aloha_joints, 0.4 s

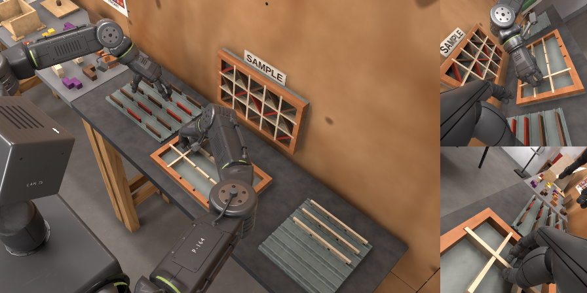R joints 81 -7 -96 48 114 -56 -46, 529 172 29, -4 -4 -100, -5 100 -3, 6, tips 13 32 105, 19 51 104, 2 50 102, -9 33 55, -17 33 50. L joints 88 70 -85 90 115 -65 -45, 528 330 143, 0 0 -100, -50 86 0, 81, tips 13 11 103, 20 -89 104, 6 -90 105, -8 -33 56, -18 -33 50. Torso joints 706. Base. Camera 41 -435 995, 45 45 -78, 71 -70 0
[1.544, 1.220, -1.488, 1.563, 2.001, -1.142, -0.788, 1.00, 0.013, 0.011, 0.103, 0.020, -0.089, 0.104, 0.006, -0.090, 0.105, -0.008, -0.033, 0.056, -0.018, -0.033, 0.050, 1.422, -0.129, -1.672, 0.841, 1.982, -0.970, -0.808, 0.07, 0.013, 0.032, 0.105, 0.019, 0.051, 0.104, 0.002, 0.050, 0.102, -0.009, 0.033, 0.055, -0.017, 0.033, 0.050, 0.706, 0.000, 0.000, 0.000]

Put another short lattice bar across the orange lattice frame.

[1.545, 1.220, -1.488, 1.565, 2.000, -1.142, -0.786, 1.00, 0.013, 0.010, 0.103, 0.019, -0.089, 0.104, 0.006, -0.090, 0.105, -0.008, -0.033, 0.056, -0.018, -0.033, 0.050, 1.532, 0.129, -1.729, 1.223, 1.869, -0.841, -0.436, 0.19, 0.013, 0.025, 0.104, 0.020, 0.053, 0.105, 0.004, 0.054, 0.104, -0.009, 0.033, 0.055, -0.018, 0.033, 0.050, 0.706, 0.000, 0.000, 0.000]
